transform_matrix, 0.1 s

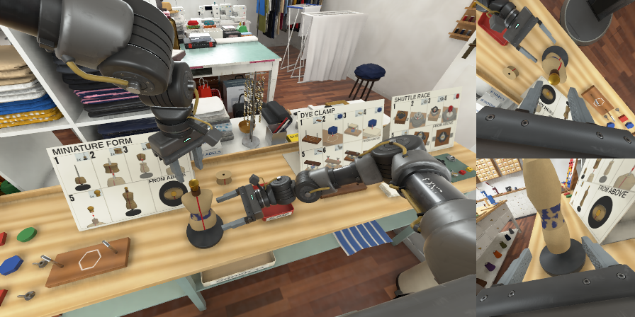R 461 -44 96, -2 97 -26, 100 2 0, 91. L 460 26 316, 0 0 -100, -57 82 0, 46. Base. Camera 130 -19 655, 70 -16 -69, -22 -97 0
right matrix: -0.006 1.000 -0.018 0.461 0.258 0.019 0.966 -0.044 0.966 0.001 -0.258 0.096; gripper: 0.091
left matrix: -0.820 -0.572 0.000 0.460 -0.572 0.820 -0.004 0.026 0.002 -0.003 -1.000 0.316; gripper: 0.046
base: 0.000 0.000 0.000

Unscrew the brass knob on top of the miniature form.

right matrix: -0.005 1.000 -0.016 0.462 0.258 0.017 0.966 -0.039 0.966 0.001 -0.258 0.094
left matrix: -0.830 -0.557 0.000 0.461 -0.557 0.830 -0.003 0.025 0.002 -0.003 -1.000 0.313
